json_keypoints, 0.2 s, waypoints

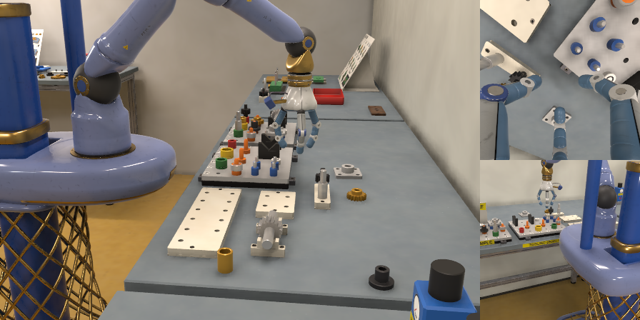R 544 78 94, 0 -1 -100, -18 98 -1, 59, tips 0 -37 146, 32 19 147, -32 18 147. Base. Camera 578 -1182 446, -14 94 -30, 99 14 -1
{"arm": {"points": [543.9, 79.1, 214.1, 550.8, 38.9, 94.6, 537.0, 116.3, 93.6], "thumb": [0.0, -37.4, 146.5], "index": [32.3, 18.7, 146.8], "middle": [-32.4, 18.5, 147.1]}, "base": [0.0, 0.0, 0.000]}

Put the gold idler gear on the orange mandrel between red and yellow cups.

{"arm": {"points": [577.2, 75.8, 214.9, 580.4, 35.0, 95.4, 574.7, 113.5, 94.4], "thumb": [0.0, -37.2, 146.5], "index": [32.5, 18.4, 146.7], "middle": [-32.5, 18.5, 147.0]}, "base": [0.0, 0.1, 0.000]}
